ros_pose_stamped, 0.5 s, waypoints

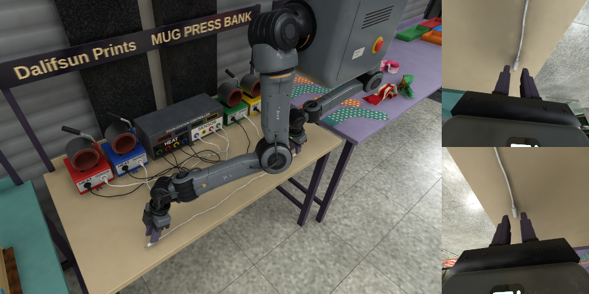R 117 -94 846, 0 -27 -96, 100 0 0, 24. L 112 661 848, 0 36 -93, -100 0 0, 24. Base. Camera -450 789 1730, 59 -46 -66, -61 -79 0
right_pose: {position: {x: 0.1168, y: -0.0939, z: 0.8463}, orientation: {x: 0.700, y: 0.702, z: -0.096, w: 0.094}}
right_gripper: {position: 0.0240}
left_pose: {position: {x: 0.1124, y: 0.6608, z: 0.8478}, orientation: {x: -0.696, y: 0.694, z: 0.129, w: 0.128}}
left_gripper: {position: 0.0244}
base: {forward: 0.0000, left: 0.0000, turn_left: 0.000}

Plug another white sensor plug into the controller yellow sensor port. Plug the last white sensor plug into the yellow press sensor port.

right_pose: {position: {x: 0.1177, y: -0.0912, z: 0.8174}, orientation: {x: 0.700, y: 0.702, z: -0.096, w: 0.094}}
left_pose: {position: {x: 0.1124, y: 0.6635, z: 0.8173}, orientation: {x: -0.699, y: 0.692, z: 0.129, w: 0.128}}
base: {forward: 0.0000, left: -0.0001, turn_left: 0.000}
